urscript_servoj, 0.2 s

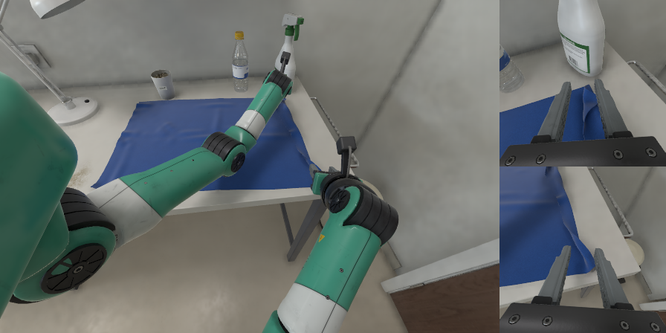R joints -44 70 44 -158 66 -25, 445 349 177, 28 76 -59, 94 -35 0, 36. L joints 44 65 51 155 60 25, 451 752 175, 32 81 -49, 93 -37 0, 35. Torso joints 66. Base. Head 80 50. Camera 214 76 559, 11 63 -77, 98 -17 0
servoj([-0.7700, 1.2296, 0.7766, -2.7505, 1.1475, -0.4404]) # right
rq_move(141) # right
servoj([0.7633, 1.1331, 0.8866, 2.7139, 1.0495, 0.4435]) # left
rq_move(143) # left
set_torso([0.066])
set_base([0.000, 0.000, 0.0000])
set_head([1.3963, 0.8742])

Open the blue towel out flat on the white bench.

servoj([-0.7698, 1.2355, 0.7647, -2.7494, 1.1415, -0.4434]) # right
servoj([0.7740, 1.0926, 1.0680, 2.7572, 1.2884, 0.3921]) # left
rq_move(202) # left
